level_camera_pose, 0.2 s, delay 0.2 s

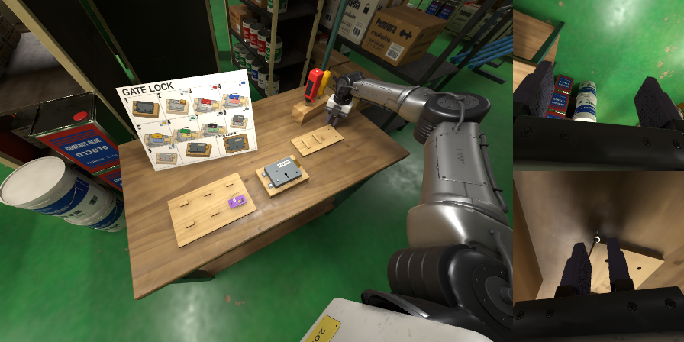R 346 540 610, 0 100 0, 83 0 -55, 22. L -328 137 -487, 0 100 0, -77 0 -64, 94. Base. Head -39 58. Camera 581, 0 85 53, 100 0 0
R586635403500600500583500445022 L418534128500600500423500436094 B500500500 E500500

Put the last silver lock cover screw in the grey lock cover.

R586637402500600500583500445022
